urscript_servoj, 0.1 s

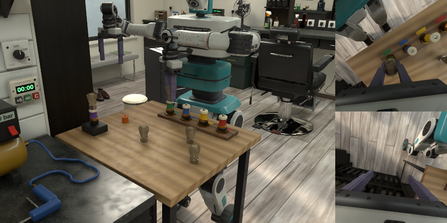R joints 114 100 -85 129 -74 115 -148, 256 -422 181, 0 0 -100, 0 100 0, 128. L joints 97 21 -90 115 97 -90 66, 345 33 97, 0 0 -100, 46 89 1, 37. Torso joints 357. Base. Camera 1379 803 542, -74 -56 -37, -61 80 0
servoj([1.9856, 1.7474, -1.4753, 2.2532, -1.2930, 2.0024, -2.5779]) # right
rq_move(0) # right
servoj([1.6925, 0.3615, -1.5748, 1.9995, 1.6890, -1.5642, 1.1600]) # left
rq_move(181) # left
set_torso([0.357])
set_base([0.000, 0.000, 0.0000])

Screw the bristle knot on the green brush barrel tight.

servoj([1.9912, 1.7406, -1.4673, 2.2472, -1.2837, 2.0139, -2.5736]) # right
servoj([1.6875, 0.3632, -1.5589, 1.9949, 1.6933, -1.5759, 0.7020]) # left
rq_move(189) # left
set_torso([0.352])
